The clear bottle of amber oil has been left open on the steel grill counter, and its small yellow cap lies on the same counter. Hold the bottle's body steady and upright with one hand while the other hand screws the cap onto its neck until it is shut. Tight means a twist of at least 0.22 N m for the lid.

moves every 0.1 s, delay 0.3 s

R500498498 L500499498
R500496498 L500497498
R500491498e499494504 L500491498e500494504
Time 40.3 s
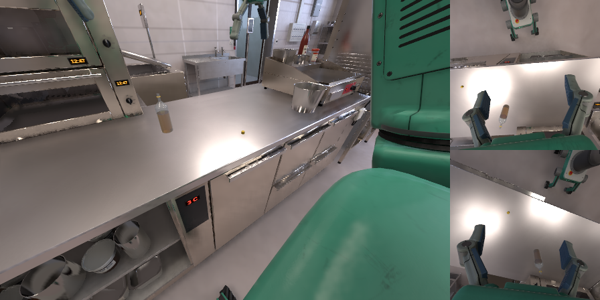C537 R521504389500600500425500433116e541460306 L446498300500600500426500433116e444461216

R500484498e499486503 L500484498e500486503
R500476498e499481504 L500477498e500481504
R500472498e500481505 L500473497e500481505
R500472498e500481505 L500473498e500481505
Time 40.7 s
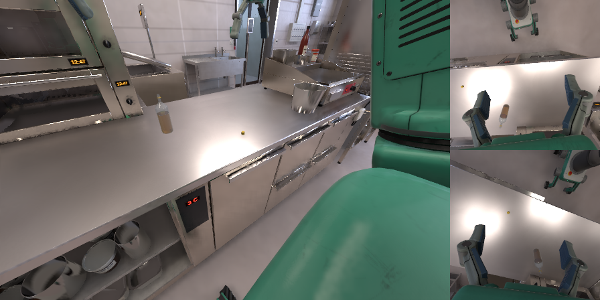C537 R521504389500600500425500433116e541461306 L446498300500600500426500433116e444462216

R500476498e499481504 L500477498e500481504
R500477498e499481504 L500478498e500481504
R500478498e499481504 L500478498e499481504
R500478498e500480504 L500477498e499481504
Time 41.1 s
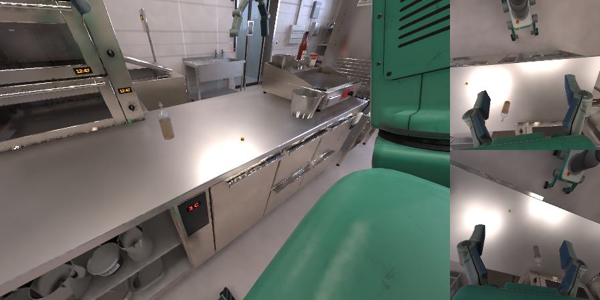C537 R521502389500600500425500433116e541460306 L446497300500600500426500433116e444461216

R500478498e500480504 L500478498e500481504
R500477498e499480504 L500478498e500481504
R500478498e499481503 L500479497e500481503
R500482498e499481503 L499482497e499480502
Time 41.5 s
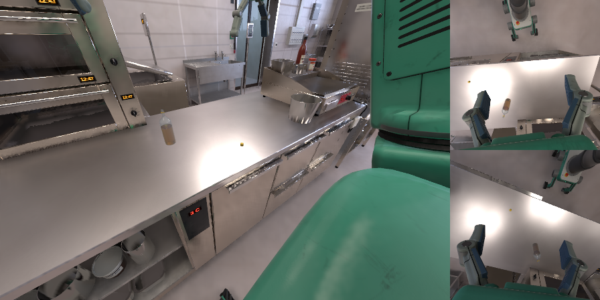C537 R521502389500600500425500433116e541460306 L446496300500600500426500433116e444462216

R500489498e499486503 L499489498e499486503
hold
hold
R500498498
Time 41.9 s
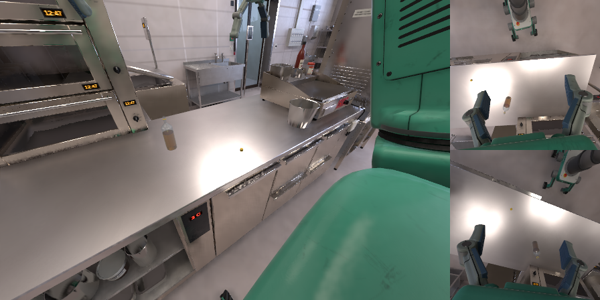C537 R521504389500600500425500433116e541460306 L446498300500600500426500433116e444461216

hold
hold
B504499498
B514498494
B528495488
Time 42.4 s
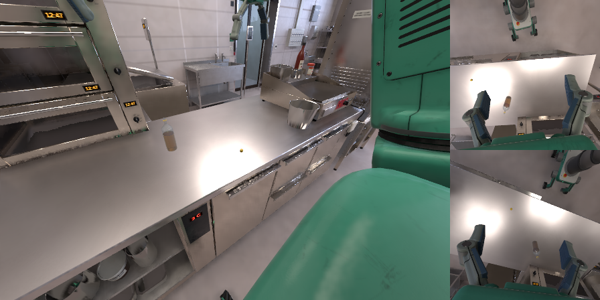C537 R521504389500600500425500433116e541460306 L446498300500600500426500433116e444461216

B542493483
B552491479
B557490476
B558489475
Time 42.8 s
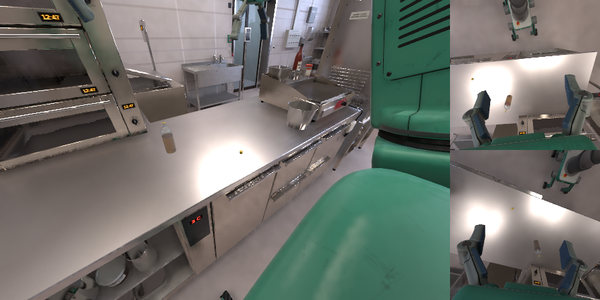C537 R521503389500600501425500433116e539460310 L446498300500600501426500433116e442462221

B554490477
L503497495 B545492481
B533494486
B519497492
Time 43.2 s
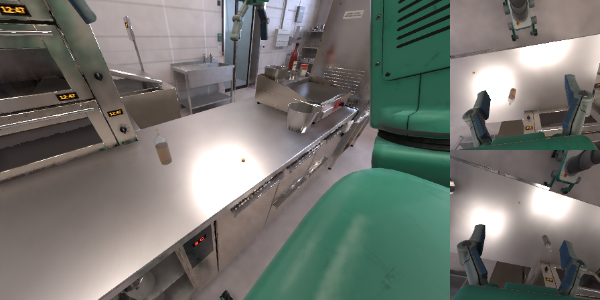C537 R521504389500600500425500433116e542460306 L446499300500600500426500433116e445462216

hold
hold
hold
hold
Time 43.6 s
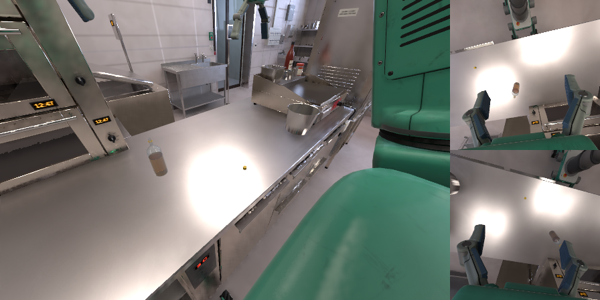C538 R521504388500600500425500433116e541460303 L446498299500600499426500433116e444461213

hold
hold
hold
hold
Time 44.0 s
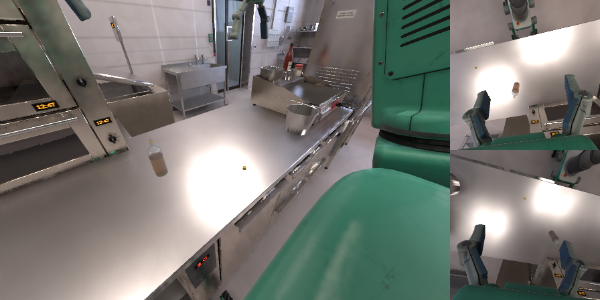C537 R521503388500600500425500433116e541460306 L446498299500600500426500433116e444461216

hold
hold
R499499498 L498501499
R500501498500499500500 L498504499501499499500e491503504
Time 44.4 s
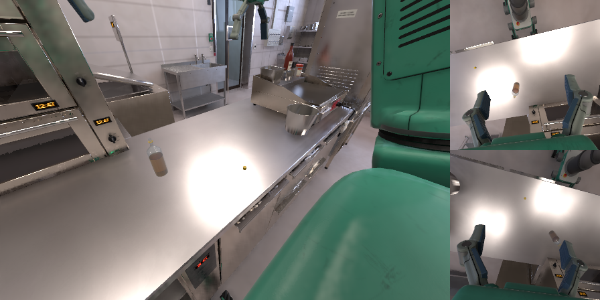C537 R521504389500600500425500433116e541460306 L446498300500600500426500433116e444461216

R500504498500497500500 L499509500501497497500e484503504
R500506497500495500497 L497513502501496496500e481504504
R500508497500494500500 L496518504502495495500e483504504
R501511497500493500494 L495522506503494494500
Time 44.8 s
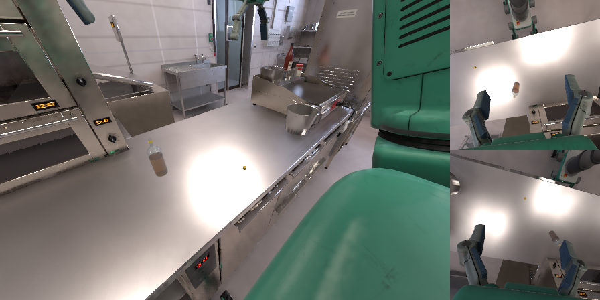C537 R521505389500600500426500433116e541460306 L445500300501600501426501432116e440461216

R501514497501492500500 L495526507504493492500
R502517497501490500497 L495531508504491491500
R502520497500488500500 L493536510504490490500
R502522497500487500497 L492539512505489489500
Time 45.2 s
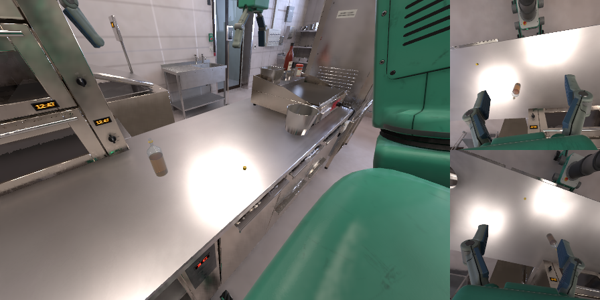C537 R521510388500600500433500426110e542459305 L444509303509600504432509427116e433463216

R502524498500487500500 L492540513505488488500
R502525497500486500496 L492539513505487488500
R502525496500486500500 L493538513505487487500
R502525496500486500497 L494538513506487487500
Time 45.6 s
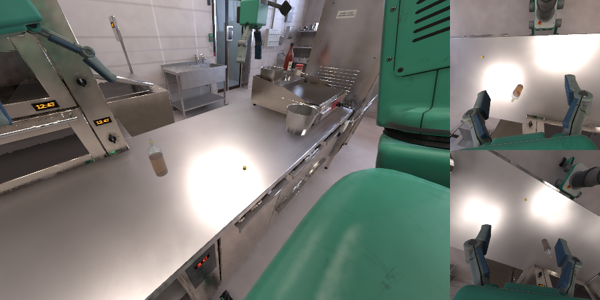C537 R522520388500600500447500415104e546459306 L441525309523597512447523418116e425465217

R502525497501486500500 L493537513506488488500e471519509
R501525497501486500496 L493536513505488488500
R502525497500486500500 L493534513505488488500
R502525497500486500497 L493533513506487488500
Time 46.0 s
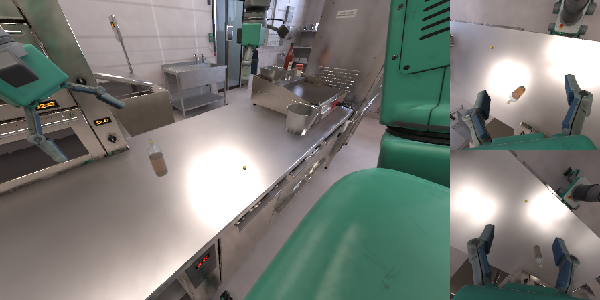C537 R523530388500600500464500407097e548459307 L439540314536591522466535413116e417470219

R502525498500486500500 L493531513506487487500
R502525497500486501497 L494530513505487487500
R502525497500486501500 L494529513505488488500
R502525497501486500496 L494529513506488488500
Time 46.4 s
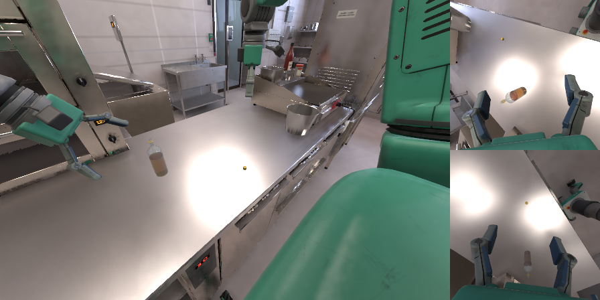C537 R524543387500600500487500401090e553461311 L436558321547580538493546412116e402481223

R502525497501486500500 L494527513506487488500
R501524497500486500497 L494526513505487488500
R502524498500486500500 L495525513505487487500
R502525498500486500496 L496523513506488487500
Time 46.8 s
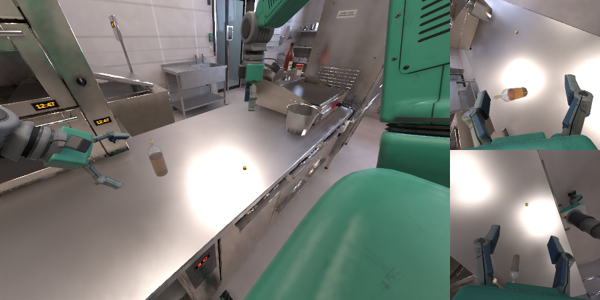C537 R524553387499600500505500400083e556463315 L433570327552569550515551415116e393491225

R502526497500486500500 L495522513506488487500
R502525497501485500497 L495520513506487488500
R502525497501485500500e499511515 L496519512505487488500
R502525497500486500497 L497518512505488487500
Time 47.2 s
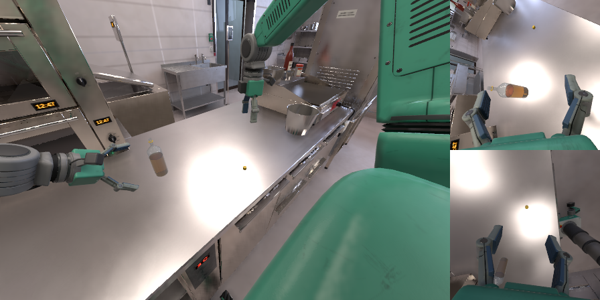C537 R525567386500600500529500404076e559467322 L431582334553553566542551425116e379516226

R502525498500487500500 L496517513506488487500
R502525497500486500496 L495516513506487488500
R503525497500486500500 L496514512506487488500
R503525497501486501497 L497513512506487487500
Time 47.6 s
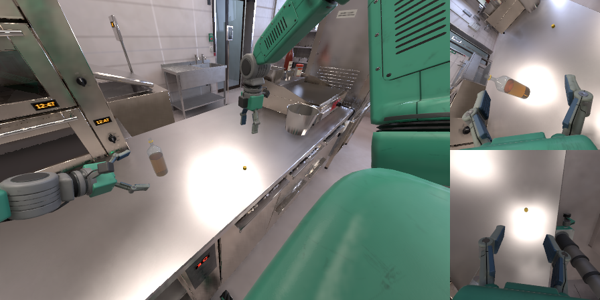C537 R526578386500600500549500413070e560472328 L430591341548539579564546438116e373541225

R502525497501486501500 L497512513506487487500
R501524497500486500496 L498511513506487487500
R502524498500486500500 L498510513506487487500
R502525498501486500497 L499509513506487488500
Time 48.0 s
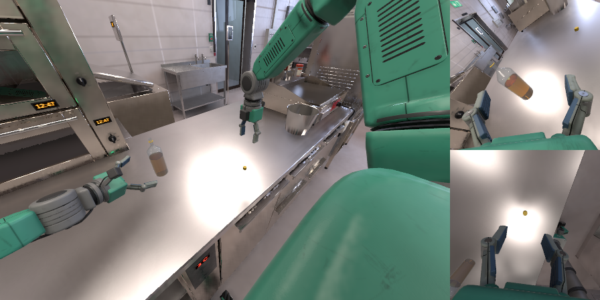C537 R527590385499600500566500425063e561477334 L428598347538525589582536455116e376569222

R502525497501486500500 L499507512506487488500
R502523497500486500500 L499505511506488488500
R502521498500488500500 L498503510505489489500
R501518499500490500496 L499501509505490491500
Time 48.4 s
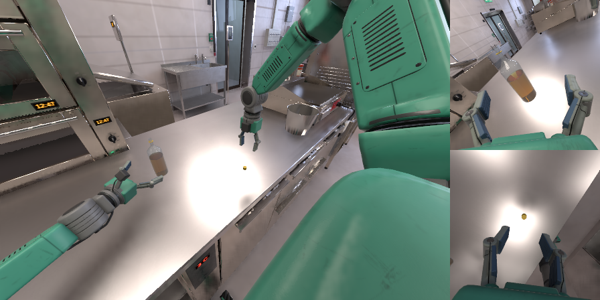C537 R528602385500600500580500441055e561483340 L427603353524513596594522474116e388594220

R501515498500491500500 L500501508504491492500
R501513497501492500500 L501500506504493493500
R501510497501494501500 L501499504503494494500
R500507498500495500500 L501499503502495496500
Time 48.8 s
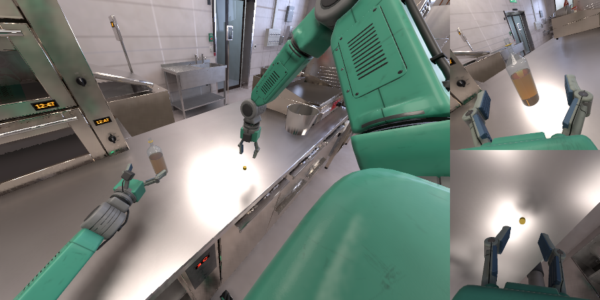C537 R528611385500600499590500455051e561489345 L426606357510505599599508490116e404608220

R500504499500497500500 L500498502502497497500
R500501499500498500500 L499498500501498498500
R500499498
hold
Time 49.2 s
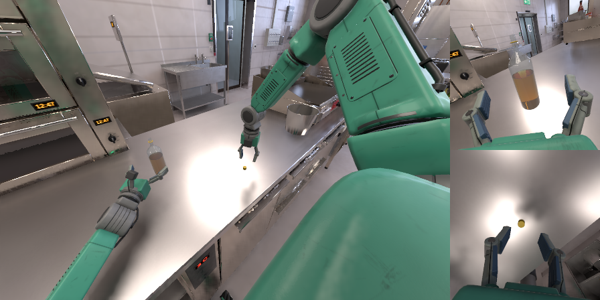C537 R528616384500600499593500463051e560491346 L426607360503502600600501497116e412612221

hold
hold
hold
hold
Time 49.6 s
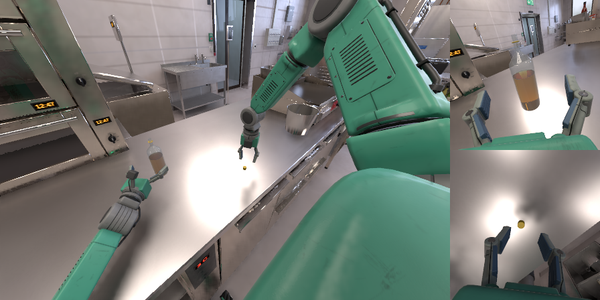C537 R528616384500600499593500465051e560492347 L426607360501501600600500499116e414613221

R500497497 L501497498
R500496497 L501496497
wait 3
R500499499501500500497 L499499501
R499500499501500500496 L500499502
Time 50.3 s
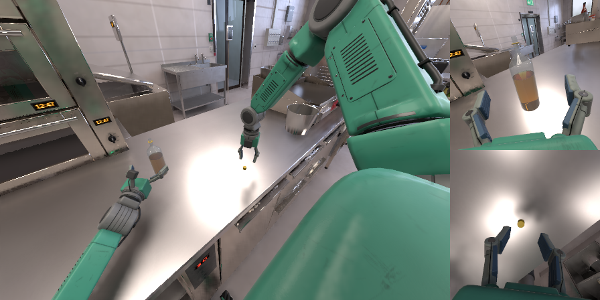C537 R528616384500600499593500464051e561491346 L426606360501501600600500499116e414613221

R498502498500500500500 L500498505
R498503499 L499498508
R498506499 L499498513
R498508499500500500494 L499498516
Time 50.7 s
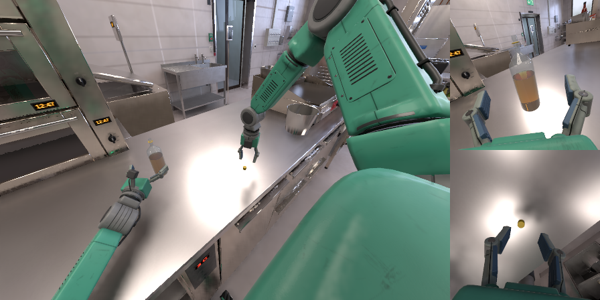C537 R528616384500600500593500464051e560492347 L426607361501501600600500499116e415613222

R497508499 L499499516
R498508498 L499499516501500500500
R498509498 L499498516
R499510499501500500495 L499498515500500500482
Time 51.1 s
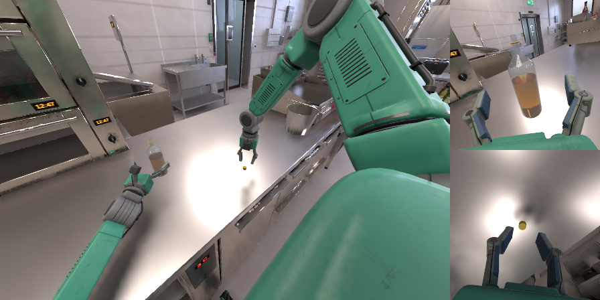C537 R527620384500600499593500464041e558495348 L426607367501501600600500499116e417609229

R499510499 L499498515
R499510499 L498498515500500500480
R499509498 L498499513
R499507498 L499498510
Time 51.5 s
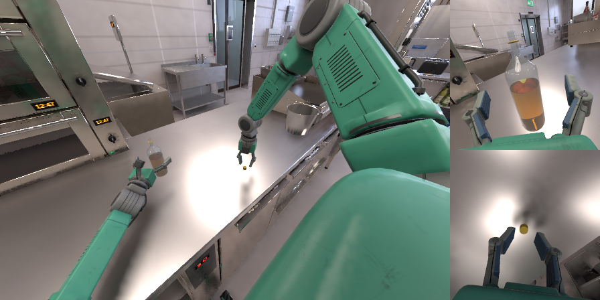C537 R526625384500600500593500464036e555498350 L425607375502500600600500498116e422605236

R499504498 L500498505500500500489
R500501499500500500497 L500498502
hold
hold
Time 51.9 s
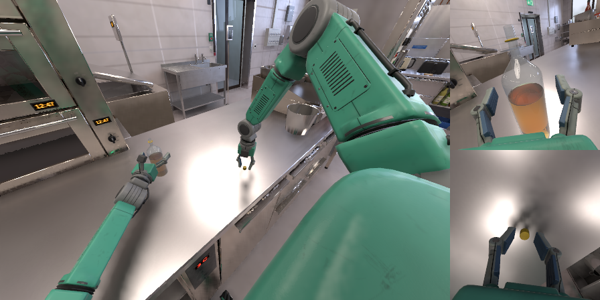C537 R526629384500600500593500464036e553500351 L425607381502500600600500498095e425601241

R500498498
hold
hold
hold
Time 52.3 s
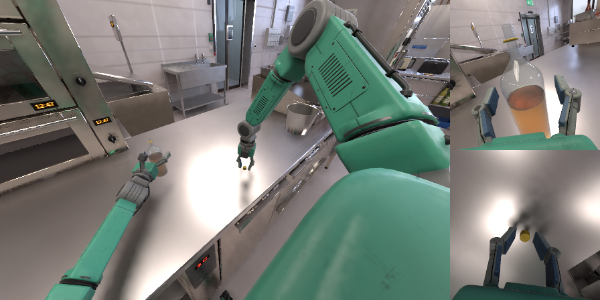C537 R526630384500600500593500464033e554501352 L425607381502500600600500498095e425600241

hold
hold
hold
L499497498
hold
hold
hold
L500498497500500500489
R500499498
L500498498
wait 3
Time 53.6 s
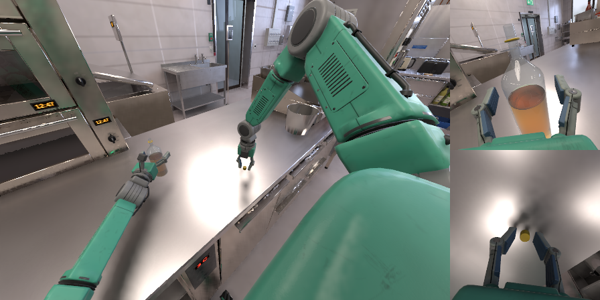C537 R526630384500600500593500464033e553501352 L425607381502500600600500498095e425600241

R500499499501500500494 L500497498500500500491
hold
R500499498500500500489 L500498498500500500493
hold
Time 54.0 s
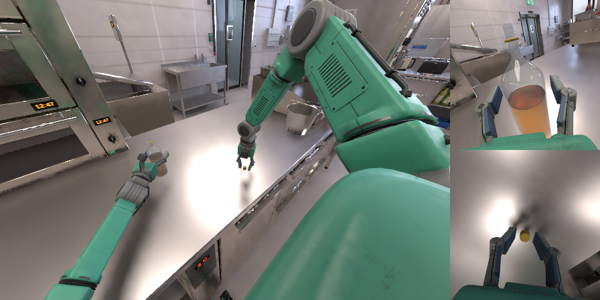C537 R526630384500600500593500464033e553501352 L425607381502500600600500498080e425600241

hold
hold
R500498499500500500495 L500498497501500500494
hold
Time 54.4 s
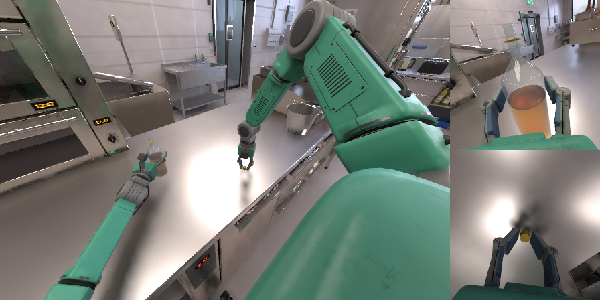C537 R526630384500600500593500464022e553501352 L425607381502500600600500498068e425600241

R500498498500500500497 L500497498
hold
R500498498500500500493 L499498498500500500495
hold
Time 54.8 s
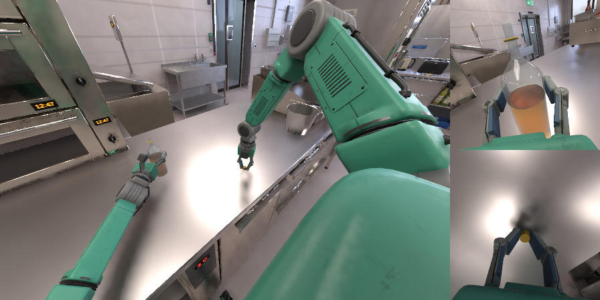C537 R526630384500600500593500464018e553501352 L425607381502500600600500498062e425600241

R500498499
R500498499501500500490 L499498498500500500494
hold
hold
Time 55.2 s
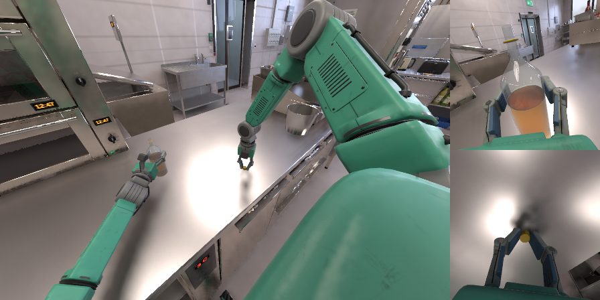C537 R526630384500600500593500464018e553501352 L425607381502500600600500498057e425600242

hold
hold
hold
R499496498 L500498498500500500490
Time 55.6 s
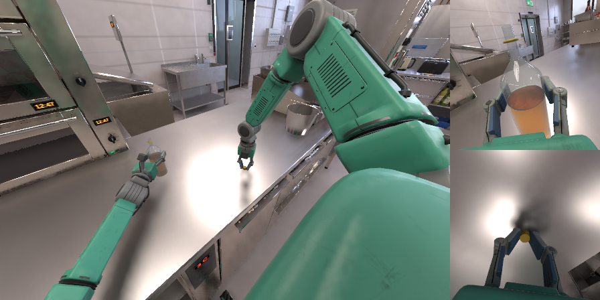C537 R526630384500600501593500464017e553501352 L425607381502500600600500498057e425600242

R499493498500499500500
R499488498
R499483498
R498477498500499500500
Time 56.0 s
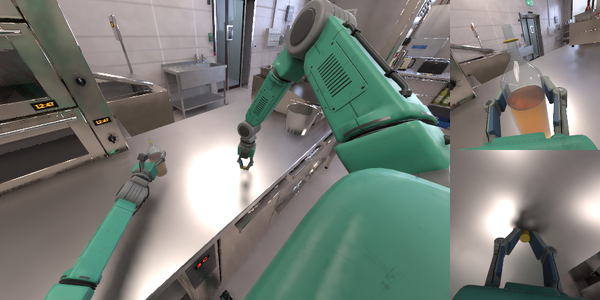C537 R526629384500600501594501465017e553500351 L425607381502500600600500498057e425600242

R497473498
R495469498500498499500
R492465498
R487462497500498500500
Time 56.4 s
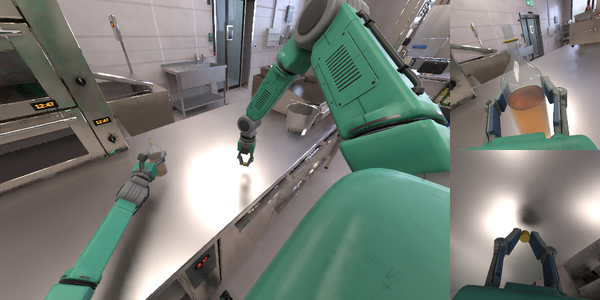C537 R525621384499600501594501466017e556495348 L425607381502500600600500498057e425600242

R482459497500497500500
R477457497499497500500
R472456497499497500500
R467457497500497500500
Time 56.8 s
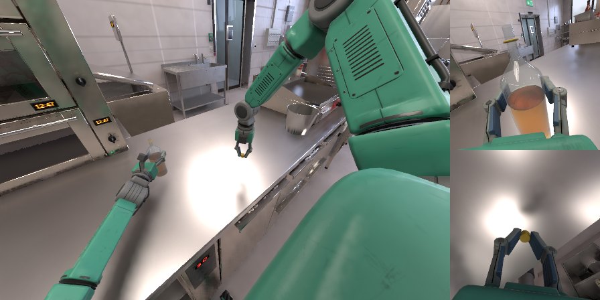C537 R521608383500600501595501469017e558488344 L425607381502500600600500498057e425600242

R463458497500497500500
R459462496500497500500
R455465496500497500500
R452470496500496500500
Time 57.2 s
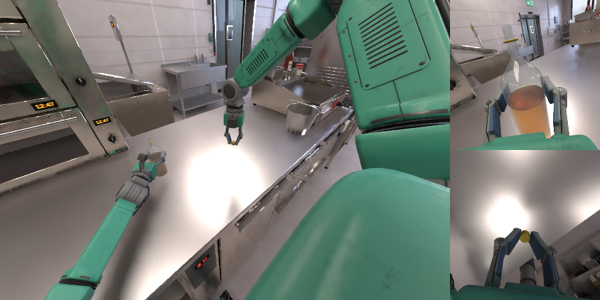C537 R506588383500600500596500473017e555480337 L425607381502500600600500498057e425600242

R450474496500496500500
R450477495500497500500
R450480495500497501500
R450484495500497501500
